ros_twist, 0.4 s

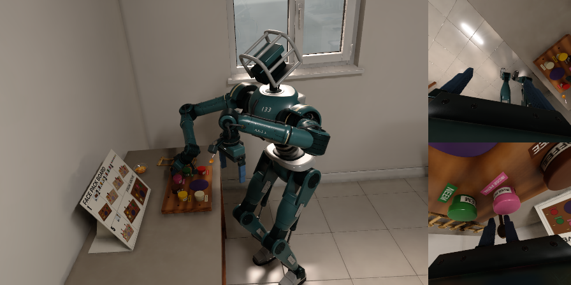R 491 -251 71, 31 -56 -77, 88 48 0, 20. L 470 299 351, 0 0 -100, 0 -100 0, 110. Base. Camera 990 1153 1017, -42 -78 -47, -85 51 -9

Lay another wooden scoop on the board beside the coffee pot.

right_twist: {linear: {x: 0.026, y: 0.041, z: 0.113}, angular: {x: 0.18, y: -0.33, z: -0.10}}
right_gripper: {position: 0.020}
left_twist: {linear: {x: 0.000, y: 0.000, z: 0.000}, angular: {x: 0.00, y: 0.00, z: 0.00}}
left_gripper: {position: 0.110}
cmd_vel: {linear: {x: 0.000, y: 0.000}, angular: {z: 0.000}}
